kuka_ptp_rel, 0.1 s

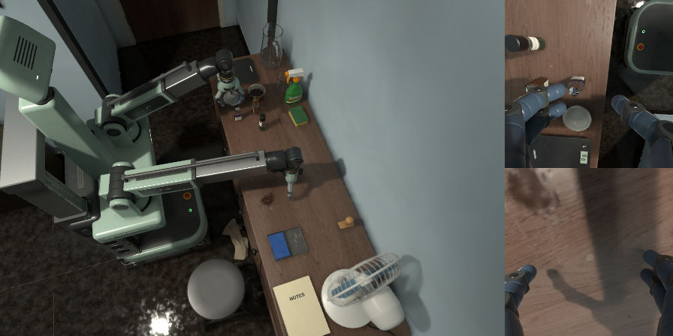R joints 9 98 238 1 -97 -81, 701 -269 850, 3 2 -100, 31 95 3, 119, tips 0 -69 145, 12 68 147, -12 67 147. L joints -6 116 126 0 -114 7, 547 112 994, 3 -1 -100, -100 0 -3, 51, tips 0 35 145, 12 -33 146, -12 -34 146. Torso joints 492. Camera 397 -777 2134, 12 43 -89, 96 -27 0

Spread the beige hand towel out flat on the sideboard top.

R: PTP_REL {A1 -0.40, A2 -0.34, A3 -1.9, A4 -0.25, A5 -0.02, A6 -3.01}
R: GRIP(119.5)
L: GRIP(51.2)
